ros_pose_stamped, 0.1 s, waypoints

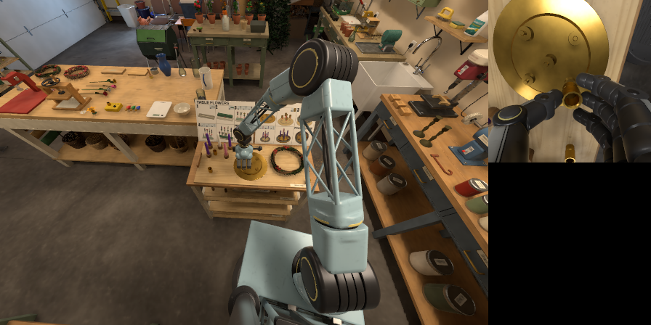R 578 358 103, 0 0 -100, -98 -22 0, 23, tips 0 -21 176, 30 17 177, 0 25 179, -30 17 177. Camera 9 221 965, 55 13 -83, 23 -97 0
pose: {position: {x: 0.5785, y: 0.3579, z: 0.1033}, orientation: {x: -0.782, y: 0.624, z: 0.000, w: 0.001}}
gripper: {position: 0.0233}
thumb: {thumb_x: 0.0000, thumb_y: -0.0212, thumb_z: 0.1759}
index: {index_x: 0.0303, index_y: 0.0175, index_z: 0.1772}
middle: {middle_x: 0.0000, middle_y: 0.0254, middle_z: 0.1787}
ring: {ring_x: -0.0303, ring_y: 0.0170, ring_z: 0.1769}

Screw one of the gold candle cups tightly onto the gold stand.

pose: {position: {x: 0.5781, y: 0.3574, z: 0.1009}, orientation: {x: -0.781, y: 0.624, z: 0.000, w: 0.000}}
gripper: {position: 0.0074}
thumb: {thumb_x: 0.0000, thumb_y: -0.0193, thumb_z: 0.1747}
index: {index_x: 0.0303, index_y: 0.0188, index_z: 0.1776}
middle: {middle_x: 0.0000, middle_y: 0.0184, middle_z: 0.1769}
ring: {ring_x: -0.0303, ring_y: 0.0187, ring_z: 0.1772}
